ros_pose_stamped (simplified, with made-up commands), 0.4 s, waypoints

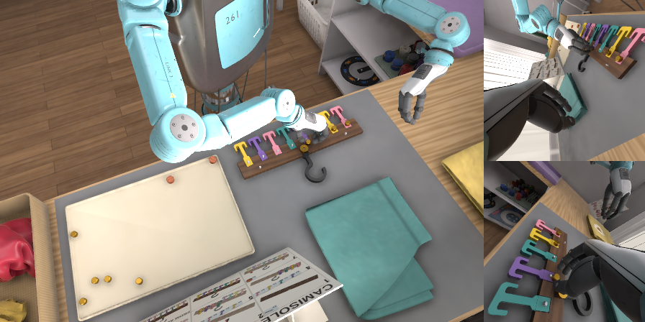R 428 -64 42, 0 0 -100, 74 67 0, 21, tips 15 29 124, 24 65 125, 7 65 125. L 634 97 147, 44 -25 -86, 34 94 -10, 10, tips 15 -34 124, 21 -59 125, 4 -59 125. Base. Camera 651 -587 880, -34 35 -87, 77 63 -5
right_pose: {position: {x: 0.4280, y: -0.0640, z: 0.0421}, orientation: {x: 0.406, y: 0.914, z: -0.001, w: 0.001}}
right_gripper: {position: 0.0214}
right_thumb: {thumb_x: 0.0146, thumb_y: 0.0287, thumb_z: 0.1243}
right_index: {index_x: 0.0238, index_y: 0.0650, index_z: 0.1253}
right_middle: {middle_x: 0.0067, middle_y: 0.0651, middle_z: 0.1255}
left_pose: {position: {x: 0.6343, y: 0.0967, z: 0.1467}, orientation: {x: 0.154, y: 0.953, z: -0.094, w: 0.244}}
left_gripper: {position: 0.0100}
left_thumb: {thumb_x: 0.0149, thumb_y: -0.0342, thumb_z: 0.1245}
left_index: {index_x: 0.0211, index_y: -0.0591, index_z: 0.1251}
left_middle: {middle_x: 0.0040, middle_y: -0.0593, middle_z: 0.1253}
base: {forward: 0.0000, left: 0.0000, turn_left: 0.000}

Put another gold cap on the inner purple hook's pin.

right_pose: {position: {x: 0.4283, y: -0.0646, z: 0.0285}, orientation: {x: 0.406, y: 0.914, z: 0.000, w: 0.002}}
right_thumb: {thumb_x: 0.0148, thumb_y: 0.0284, thumb_z: 0.1244}
right_index: {index_x: 0.0237, index_y: 0.0651, index_z: 0.1253}
right_middle: {middle_x: 0.0067, middle_y: 0.0646, middle_z: 0.1255}
left_pose: {position: {x: 0.6341, y: 0.0966, z: 0.1460}, orientation: {x: 0.152, y: 0.953, z: -0.093, w: 0.244}}
left_gripper: {position: 0.0105}
left_thumb: {thumb_x: 0.0147, thumb_y: -0.0341, thumb_z: 0.1242}
left_index: {index_x: 0.0212, index_y: -0.0593, index_z: 0.1252}
left_middle: {middle_x: 0.0040, middle_y: -0.0591, middle_z: 0.1250}
base: {forward: -0.0004, left: 0.0004, turn_left: -0.001}
